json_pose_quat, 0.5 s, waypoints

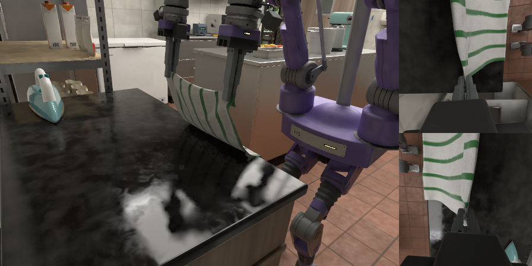R 550 -194 988, 11 0 -99, 99 0 11, 6. L 550 60 988, 11 0 -99, -99 0 -11, 3. Camera 919 451 1140, -55 -73 -42, -81 58 4
{"right": {"position": [0.550, -0.194, 0.988], "rotation": [0.038, 0.707, 0.705, 0.040], "gripper": 0.006}, "left": {"position": [0.550, 0.060, 0.988], "rotation": [0.040, -0.705, 0.707, -0.037], "gripper": 0.003}}

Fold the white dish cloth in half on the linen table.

{"right": {"position": [0.579, -0.195, 0.968], "rotation": [0.062, 0.705, 0.703, 0.062], "gripper": 0.005}, "left": {"position": [0.579, 0.059, 0.968], "rotation": [0.063, -0.703, 0.705, -0.061], "gripper": 0.004}}
